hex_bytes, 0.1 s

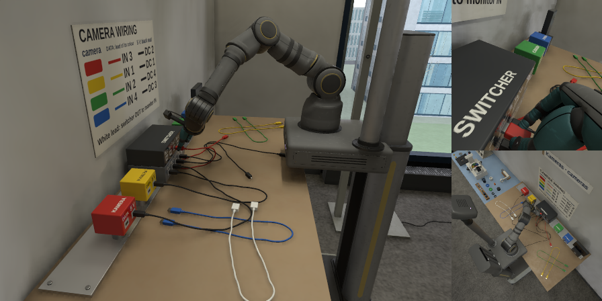R -149 405 939, -47 88 9, 20 1 98, 4, tips 12 28 104, 13 51 106, 6 38 53. Base. Camera 495, 0 41 91, 100 -1 0

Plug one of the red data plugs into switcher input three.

813800805800800800FFC8058127F880D7E97F3800800800800800800
